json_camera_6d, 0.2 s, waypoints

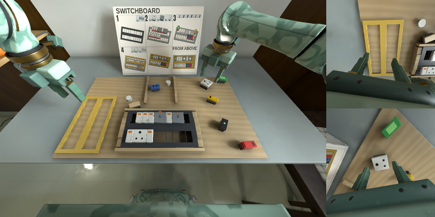R 216 -151 508, 0 58 81, 76 53 -38, 60. L -302 -43 362, 0 58 82, 97 21 -15, 60. Base. Head 0 54. Camera 1198, 0 -58 -81
{"right": {"position": [0.216, -0.151, 0.508], "rotation": [0.656, -0.615, 0.438, 0.755, 0.531, -0.385], "gripper": 0.060}, "left": {"position": [-0.302, -0.043, 0.362], "rotation": [0.256, -0.789, 0.559, 0.967, 0.207, -0.151], "gripper": 0.060}, "base": [0.000, 0.000, 0.000], "head": [0.000, 0.950]}

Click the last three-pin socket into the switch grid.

{"right": {"position": [0.216, -0.144, 0.516], "rotation": [0.662, -0.610, 0.436, 0.750, 0.536, -0.389], "gripper": 0.060}, "left": {"position": [-0.302, -0.043, 0.362], "rotation": [0.256, -0.789, 0.559, 0.967, 0.207, -0.151], "gripper": 0.060}, "base": [0.000, 0.000, 0.000], "head": [0.000, 0.950]}
